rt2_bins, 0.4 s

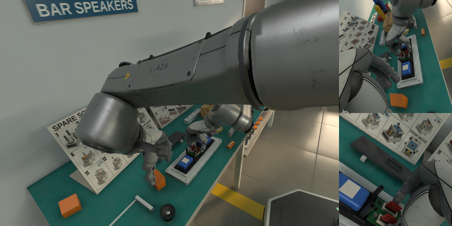R 592 197 50, 3 -1 -100, 98 -17 3, 22, tips 14 24 134, 16 77 135, 7 47 80, -11 43 72. L 566 486 218, 0 0 -100, -21 98 0, 66, tips 12 -10 134, 26 -92 135, 7 -92 135, -11 -44 71. Base. Camera 347 744 565, 48 -73 -49, -86 -49 -11

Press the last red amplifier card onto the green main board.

0 128 128 128 128 128 128 220 129 133 128 128 125 128 128 128 128 128 128 128 128 128 128 128 128 128 92 128 128 128 128 128 128 128 128 128 128 128 128 128 128 128
